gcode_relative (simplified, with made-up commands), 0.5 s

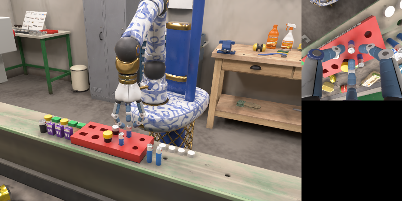R 460 180 88, -1 -1 -100, 72 69 -1, 33, tips 0 -24 146, 22 13 146, -22 12 147. Base. Camera 1004 664 492, -74 -54 -40, -59 80 2

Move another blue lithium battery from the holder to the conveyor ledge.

G91 G1 X-0.4 Y-0.7 Z-18.1 A0.0 B0.0 C0.0 S7.5
M100 (thumb) 0.0 12.5 0.1
M100 (index) -12.3 -7.9 0.2
M100 (middle) 11.6 -6.3 -1.2
